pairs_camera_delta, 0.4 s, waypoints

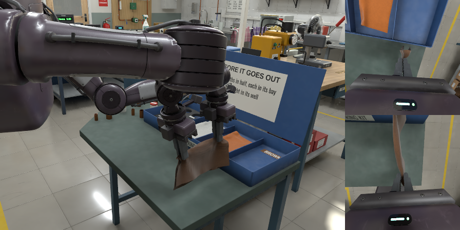R 30 115 820, 19 86 47, 67 24 -70, 8. L 152 74 929, 9 92 38, 68 23 -70, 2. Base. Camera 562, 3 -93 -37

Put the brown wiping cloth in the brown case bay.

R: position x=+51 y=-40 z=-1 rotation rx=-0.7 ry=-8.2 rz=-5.9 grip=-4 | L: position x=+30 y=-48 z=+16 rotation rx=-0.7 ry=-8.1 rz=-5.7 grip=-2 | base forward=+0 left=+0 turn_left=+0.0
